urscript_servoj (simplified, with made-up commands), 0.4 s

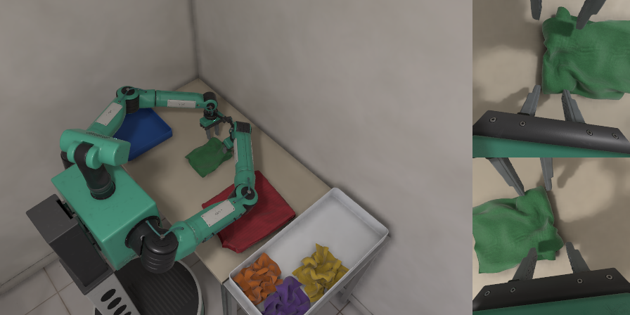R joints 71 2 -74 53 -99 75 -38, 708 102 53, -2 37 -93, 100 -8 -5, 53. L joints 82 33 -95 69 -85 78 121, 707 225 52, -8 -12 -99, -100 7 7, 40. Torso joints 645. Base. Camera -114 -799 1543, 43 44 -79, 72 -69 0
right: servoj([1.2325, 0.0297, -1.2906, 0.9321, -1.7327, 1.3027, -0.6630])
right: rq_move(133)
left: servoj([1.4336, 0.5690, -1.6637, 1.1969, -1.4750, 1.3629, 2.1147])
left: rq_move(163)
set_torso([0.645])
set_base([0.000, 0.000, 0.0000])

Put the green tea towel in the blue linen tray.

right: servoj([1.2079, 0.0035, -1.3039, 0.8831, -1.7431, 1.2665, -0.6919])
left: servoj([1.4009, 0.5523, -1.6704, 1.1728, -1.4891, 1.3297, 2.1059])
set_base([0.000, 0.000, -0.0003])
